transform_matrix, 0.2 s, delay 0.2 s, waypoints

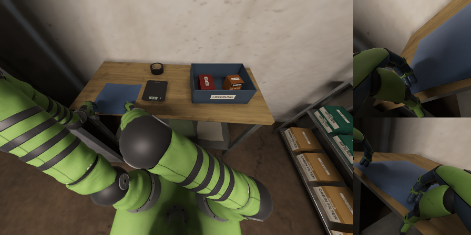R 472 365 3, 15 46 -88, 83 43 36, 46, tips 15 14 147, 22 71 142, 6 80 142. L 471 596 2, 30 29 -91, -89 -26 -37, 50, tips 15 -11 147, 23 -77 144, 6 -75 143. Camera 42 8 647, 56 4 -83, 7 -100 0
right matrix: -0.543 0.827 0.148 0.472 0.779 0.430 0.457 0.365 0.314 0.363 -0.877 0.003; gripper: 0.046; thumb: 0.015 0.014 0.147; index: 0.022 0.071 0.142; middle: 0.006 0.080 0.142
left matrix: 0.339 -0.892 0.300 0.471 -0.924 -0.255 0.285 0.596 -0.178 -0.374 -0.910 0.002; gripper: 0.050; thumb: 0.015 -0.011 0.147; index: 0.023 -0.077 0.144; middle: 0.006 -0.075 0.143

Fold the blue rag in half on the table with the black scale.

right matrix: -0.540 0.755 0.372 0.473 0.783 0.290 0.550 0.369 0.307 0.588 -0.748 -0.004; gripper: 0.002; thumb: 0.016 0.030 0.146; index: 0.022 0.060 0.142; middle: 0.006 0.063 0.142
left matrix: 0.339 -0.777 0.531 0.472 -0.924 -0.169 0.342 0.598 -0.176 -0.607 -0.775 -0.004; gripper: 0.041; thumb: 0.015 -0.015 0.147; index: 0.023 -0.070 0.144; middle: 0.006 -0.069 0.144
